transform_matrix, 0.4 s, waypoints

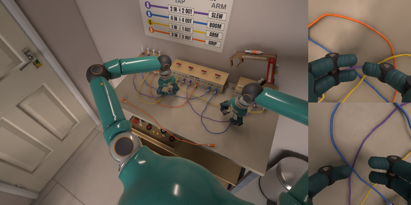R 504 -32 59, 8 20 -98, 54 81 21, 23, tips 0 -20 130, 12 19 130, -12 20 131. L 508 302 56, 2 -3 -100, -69 72 -3, 6, tips 0 12 130, 12 -11 131, -12 -11 130. Base. Camera -33 -37 826, 47 39 -79, 51 -85 -12
right matrix: -0.836 0.543 0.077 0.504 0.547 0.814 0.196 -0.032 0.044 0.206 -0.977 0.059; gripper: 0.023; thumb: 0.000 -0.020 0.130; index: 0.012 0.019 0.130; middle: -0.012 0.020 0.131
left matrix: -0.724 -0.689 0.020 0.508 -0.690 0.723 -0.027 0.302 0.004 -0.034 -0.999 0.056; gripper: 0.006; thumb: 0.000 0.012 0.130; index: 0.012 -0.011 0.131; middle: -0.012 -0.011 0.130
base: 0.000 0.000 0.000

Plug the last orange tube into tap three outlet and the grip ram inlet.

right matrix: -0.542 0.840 0.033 0.419 0.839 0.538 0.084 -0.028 0.052 0.073 -0.996 0.052
left matrix: -0.326 -0.945 0.009 0.440 -0.945 0.326 -0.012 0.454 0.008 -0.012 -1.000 0.047; middle: -0.012 -0.010 0.131
